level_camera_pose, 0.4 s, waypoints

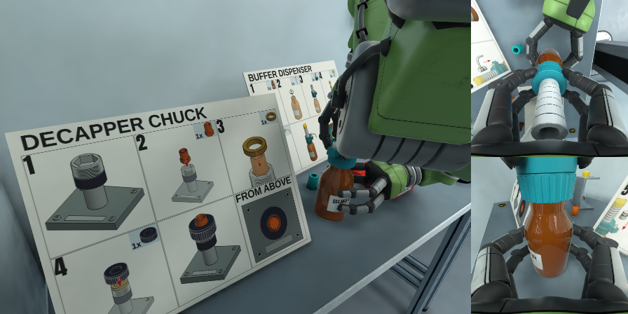R 229 338 504, -97 20 -14, -14 0 99, 61, tips 19 -39 146, 18 38 146, -18 38 146, -18 -39 145. L 226 234 503, -1 100 0, 43 0 -90, 36, tips 19 26 146, 18 -26 146, -18 -24 146, -18 24 146. Base. Camera 402, 1 46 89, 100 -3 0
R557585376403520486486500599061t500500500i500500500m500500500r500500500 L557558376499600500543500410036t500500500i500500500m500500500r500500500 B500500500

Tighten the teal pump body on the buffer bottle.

R557585376403520486486500599047t500525494i501462489m501463489r501538487 L557559376499600500521500402021t499477491i500535485m500532485r500467485
